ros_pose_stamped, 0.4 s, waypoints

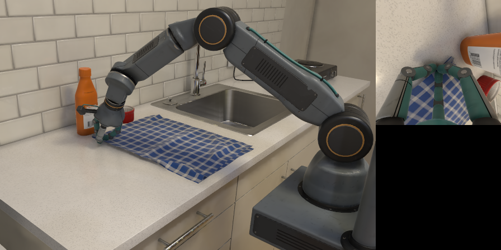R 750 172 928, 47 -5 -88, 44 -85 28, 3, tips 0 -12 145, 7 3 143, -8 5 145. Camera -139 882 1412, 56 -74 -36, -78 -62 5
pose: {position: {x: 0.7496, y: 0.1722, z: 0.9277}, orientation: {x: 0.935, y: 0.257, z: 0.226, w: 0.086}}
gripper: {position: 0.0035}
thumb: {thumb_x: 0.0000, thumb_y: -0.0124, thumb_z: 0.1451}
index: {index_x: 0.0066, index_y: 0.0025, index_z: 0.1433}
middle: {middle_x: -0.0081, middle_y: 0.0054, middle_z: 0.1446}

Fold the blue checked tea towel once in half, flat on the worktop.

pose: {position: {x: 0.7458, y: 0.1771, z: 0.9437}, orientation: {x: 0.935, y: 0.257, z: 0.228, w: 0.086}}
gripper: {position: 0.0357}
thumb: {thumb_x: 0.0000, thumb_y: -0.0287, thumb_z: 0.1470}
index: {index_x: 0.0221, index_y: 0.0130, index_z: 0.1467}
middle: {middle_x: -0.0217, middle_y: 0.0129, middle_z: 0.1470}
